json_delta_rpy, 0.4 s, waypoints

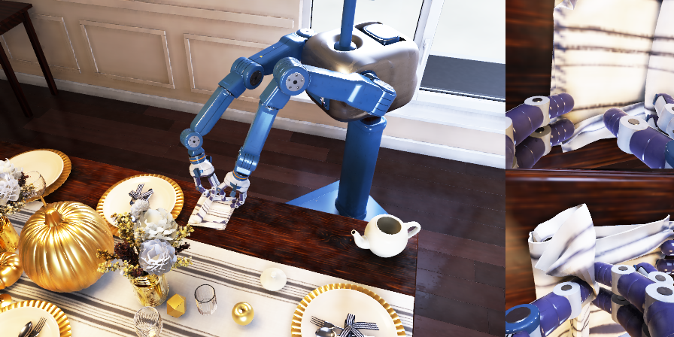R 656 32 35, -6 38 -92, -73 61 30, 0, tips 0 -5 147, 12 8 148, -12 7 148. L 602 83 26, 28 -20 -94, 69 -64 34, 22, tips 0 19 145, 12 -20 147, -12 -20 146. Camera 1003 1125 1220, -32 -66 -68, -89 46 -2

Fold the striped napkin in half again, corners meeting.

{"right": {"position": {"x": 0.8, "y": 1.6, "z": 0.1}, "rotation": {"roll": -0.4, "pitch": -0.4, "yaw": 0.1}, "thumb": {"thumb_x": 0.0, "thumb_y": 16.6, "thumb_z": -8.2}, "index": {"index_x": 0.0, "index_y": -12.7, "index_z": -5.4}, "middle": {"middle_x": 0.0, "middle_y": -12.3, "middle_z": -5.7}}, "left": {"position": {"x": 14.0, "y": 17.6, "z": 27.0}, "rotation": {"roll": -0.2, "pitch": 0.1, "yaw": 0.6}, "grip": 0.20, "thumb": {"thumb_x": 0.0, "thumb_y": 2.5, "thumb_z": 0.3}, "index": {"index_x": 0.0, "index_y": -0.5, "index_z": 0.3}, "middle": {"middle_x": 0.0, "middle_y": -0.8, "middle_z": 0.1}}}
